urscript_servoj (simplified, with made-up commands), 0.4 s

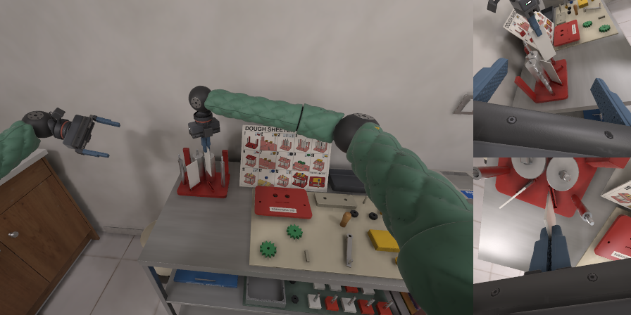R joints 83 27 -82 88 83 -94 43, 856 -33 1109, 0 0 -100, 30 -95 0, 2. L joints 58 51 -48 83 136 -80 72, 847 298 1197, -11 -94 -31, -79 28 -55, 110. Torso joints 794. Base. Camera 154 -13 1569, 79 -16 -59, -20 -98 0
right: servoj([1.4525, 0.4662, -1.4303, 1.5383, 1.4569, -1.6485, 0.7527])
right: rq_move(250)
left: servoj([1.0154, 0.8891, -0.8337, 1.4519, 2.3805, -1.3903, 1.2538])
left: rq_move(0)
set_torso([0.794])
set_base([0.000, 0.000, 0.0000])

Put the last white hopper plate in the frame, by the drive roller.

right: servoj([1.3934, 0.4614, -1.4633, 1.5247, 1.3971, -1.5868, 0.7468])
right: rq_move(254)
left: servoj([1.0143, 0.8897, -0.8330, 1.4504, 2.3816, -1.3915, 1.2517])
set_base([0.000, 0.000, 0.0003])
